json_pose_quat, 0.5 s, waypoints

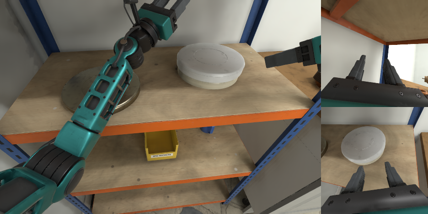R 460 -348 132, 73 24 -64, 33 -94 1, 54. L 631 -111 236, 62 -65 44, -70 -71 -5, 46. Camera 121 -9 333, 71 -8 -70, -11 -99 0
{"right": {"position": [0.460, -0.348, 0.132], "rotation": [0.064, -0.893, -0.153, -0.417], "gripper": 0.054}, "left": {"position": [0.631, -0.111, 0.236], "rotation": [0.311, 0.483, -0.220, 0.788], "gripper": 0.046}}

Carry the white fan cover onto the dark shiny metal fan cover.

{"right": {"position": [0.466, -0.351, 0.131], "rotation": [0.059, -0.895, -0.145, -0.418]}, "left": {"position": [0.643, -0.115, 0.235], "rotation": [0.311, 0.486, -0.180, 0.797]}}
